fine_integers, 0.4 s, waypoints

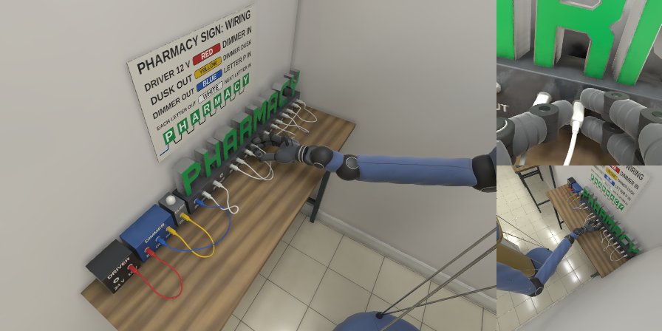R 844 -229 873, 96 3 -27, 7 -99 13, 6, tips 0 -17 176, 15 10 178, -15 12 178. Base. Camera 427 470 1608, 38 -58 -72, -83 -56 1
84391,-22906,87349,24458,2151,18575,601,0,-1735,17601,1517,1023,17773,-1517,1209,17796,0,0,0

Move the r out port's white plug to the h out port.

84470,-22855,87330,24473,2174,18559,0,0,-913,17263,1517,499,17536,-1517,466,17586,5,-1,1
